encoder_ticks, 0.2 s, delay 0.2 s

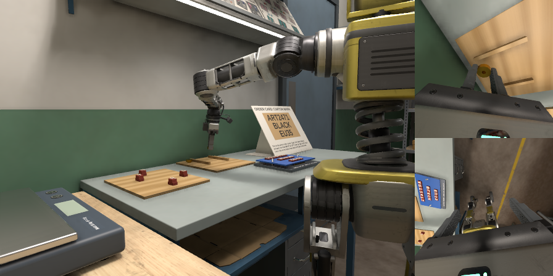R joints 107 35 -73 103 -69 112 -106, 383 -128 373, 0 0 -100, 0 -100 0, 110. L joints 44 76 -53 69 -104 74 -71, 407 608 70, 7 14 -99, -88 -45 -13, 29. Torso joints 482. Base. Camera -746 151 227, 92 38 -9, 38 -93 -2
3264,2444,1223,3215,1262,3328,844,110,2554,2916,1442,2829,863,2889,1241,29,482,0,0,2048

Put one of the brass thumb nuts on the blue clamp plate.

3264,2445,1223,3215,1262,3328,844,110,2492,3004,1455,3076,916,2892,1929,12,482,0,0,2048
